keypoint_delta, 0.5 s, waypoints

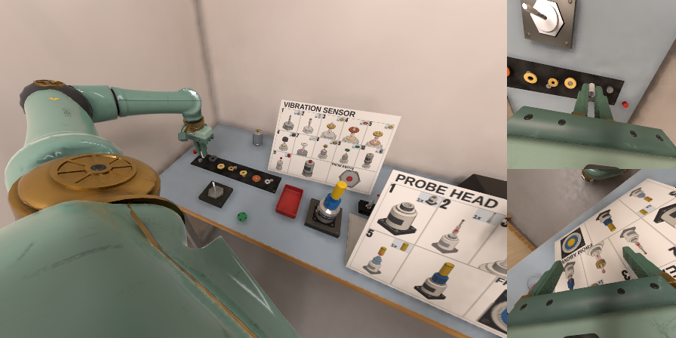R 517 298 81, 0 100 0, -71 0 71, 110. L -208 441 537, 0 100 1, -91 -1 42, 12. Base. Head 48 45. Camera 548, 0 71 71, 100 0 0

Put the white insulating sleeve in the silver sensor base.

R500500500500500500500500500 L565487366505501495497500499 B500500500
